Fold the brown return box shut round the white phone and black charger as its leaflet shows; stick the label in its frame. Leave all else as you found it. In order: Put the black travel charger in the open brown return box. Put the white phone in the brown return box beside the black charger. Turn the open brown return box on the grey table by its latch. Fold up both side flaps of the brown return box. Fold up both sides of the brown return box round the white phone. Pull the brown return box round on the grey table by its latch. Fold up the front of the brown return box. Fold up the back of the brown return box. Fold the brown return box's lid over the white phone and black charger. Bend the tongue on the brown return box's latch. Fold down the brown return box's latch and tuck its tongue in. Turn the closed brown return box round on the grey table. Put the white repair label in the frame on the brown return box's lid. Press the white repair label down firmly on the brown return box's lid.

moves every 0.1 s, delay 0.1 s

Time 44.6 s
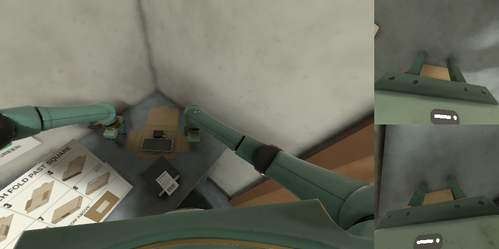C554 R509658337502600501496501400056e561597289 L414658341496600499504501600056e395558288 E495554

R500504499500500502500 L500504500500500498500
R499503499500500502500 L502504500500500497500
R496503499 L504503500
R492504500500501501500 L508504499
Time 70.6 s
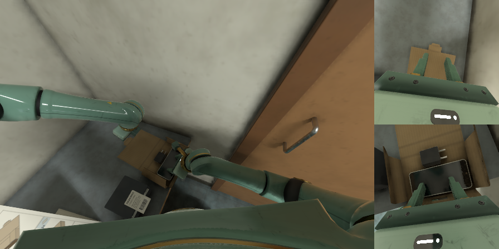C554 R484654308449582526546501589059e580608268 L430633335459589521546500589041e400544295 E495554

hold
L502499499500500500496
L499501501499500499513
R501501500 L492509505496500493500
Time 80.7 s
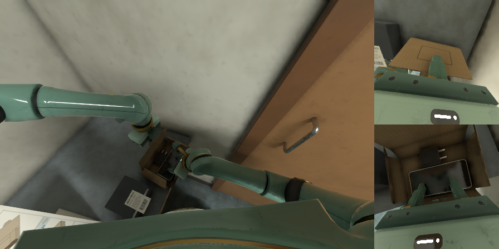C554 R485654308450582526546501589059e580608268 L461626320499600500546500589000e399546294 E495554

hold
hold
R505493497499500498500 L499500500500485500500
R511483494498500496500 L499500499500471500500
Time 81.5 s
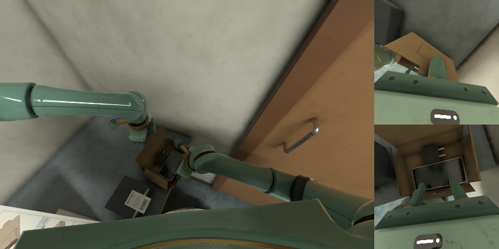C554 R490648305456587522546501589059e583606270 L459627320499600500500500600000e398544294 E495554

R521499487494499489500 L499499500499466500500
R520503488494500489500 L499499500500466500500
R517509491495500490500 L499500500500465500500
R513515492495500490503 L499500499500465500500
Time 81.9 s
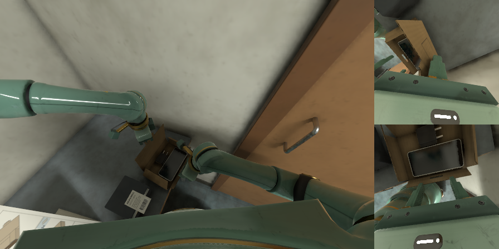C554 R499647300470594515546501589063e584605270 L459626320500600499451501587000e399542294 E495554

R509522494495500492500 L499500500500466500500
R504525497497500494500 L499500500500468500500
R495516503500500499500 L499500500500480500500
R486504507503500505500
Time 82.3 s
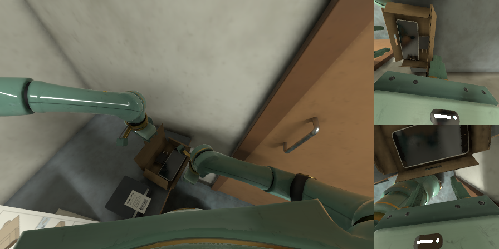C554 R503656298481598509546501589066e583606270 L459627320500600499414501551000e399540294 E495554

R487499507505500509500 L500500500500499500500
R491497504505500510500
R493496503505500510500e509501490
R492497503505500509500 L499499500
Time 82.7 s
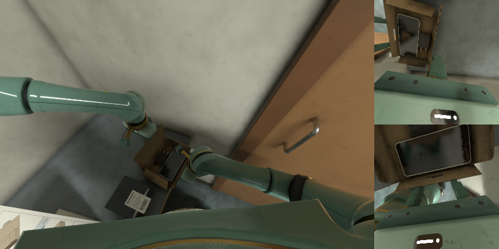C554 R498657301471595514546501589066e583606270 L459627320500600499411501546000e399540294 E495554

R490498504504500507500 L494499502
R488498506502500505500 L489500505
R488499506502500504500 L488500506
R488499506502500503500 L489500506
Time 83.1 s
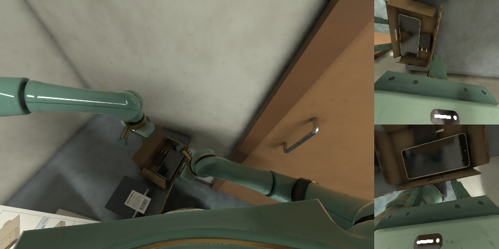C554 R494656303461590519546501589066e584607268 L456627321500600499411501546000e397540293 E495554

R484500509503500505500 L485499507
R478500513503500506500 L480499509
R476500514504500506500 L478500512e490497493
R476499513504500507500 L477500512
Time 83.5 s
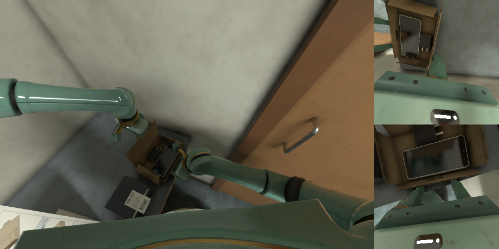C554 R488656306456587522546500589066e579607269 L451626324500600499411501546000e394540291 E495554

R476499513504500507500 L478499512
R478499512503500506500 L480498511
R486499507502500504500 L487499507
R495499502
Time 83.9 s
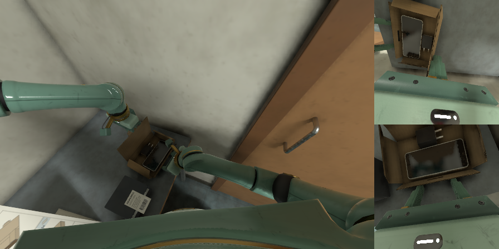C554 R476656312448581527546500589066e573608272 L440626329501600499411501546000e390540288 E495554

hold
hold
hold
hold
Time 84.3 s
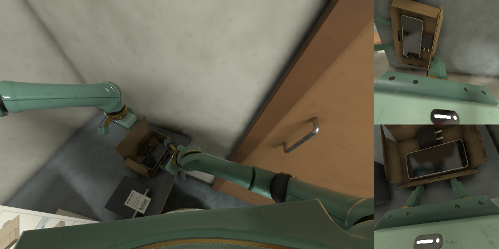C554 R475656313446580527546500589066e572608272 L439626330500600499411501546000e390540288 E495554

L517501492
L531504485500500500530
L528509486499500498500
L518513490498500495500
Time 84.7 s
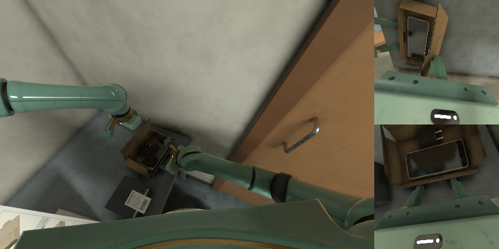C554 R475656313447580527546500589066e572608272 L444627328500600499411501546000e393540290 E495554

L509510495498500496500
hold
hold
hold
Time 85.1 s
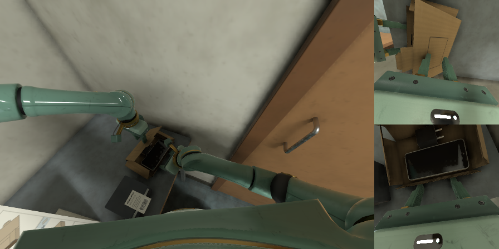C554 R475656313447580527546500589066e572608272 L450631325505600497411506546030e394543291 E495554

hold
hold
R500499500501500502500 L499510500499500497540
R500499499501500503500 L497520501497500495540
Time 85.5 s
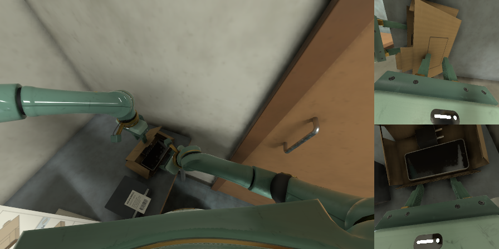C554 R475656313447580527546500589066e572608272 L450631325505600497411506546030e394543291 E495554

R499500499501500503500 L494526501496500494540
R498499500502500503500 L494527502497500494540
R499500500502501503500 L497526501498500495539
R500500500502501503500 L499524501
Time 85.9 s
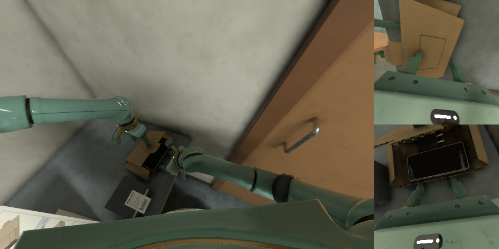C554 R475656313443577529545500589066e574608271 L448641325513599492412515546070e393551289 E495554

R501500501501500503500 L500521501
R500499501501500503500 L502517500501500501514
R499500500502500503500 L506510497501500502500
R499500499502500503500 L510505494
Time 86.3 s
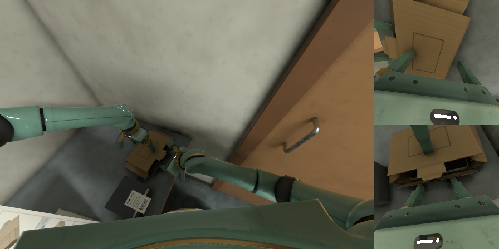C554 R475656313440574531546501589066e575608269 L448650326515598491413518546108e395557289 E495554

R499498499 L513501492501500501500
R499497501 L513500492
R497497502 L508499495
R495497502
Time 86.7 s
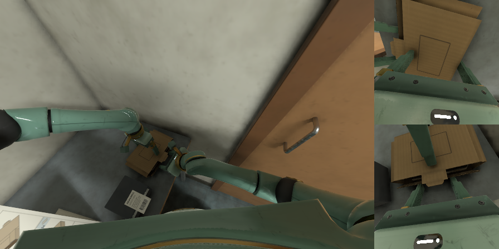C554 R474655313438572532546500589066e575608269 L453651323513599492412515546108e398558290 E495554

R494496502
R495497502 L501500499500500500500
R497498502 L501501499501500503500e505496504
L501503499503500505500
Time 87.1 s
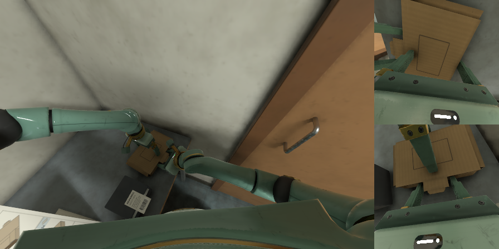C554 R472654314438572532546501589066e574608270 L454651323513599492412515546108e398558290 E495554

L501504499503500506500
L501506499503500507500
hold
hold
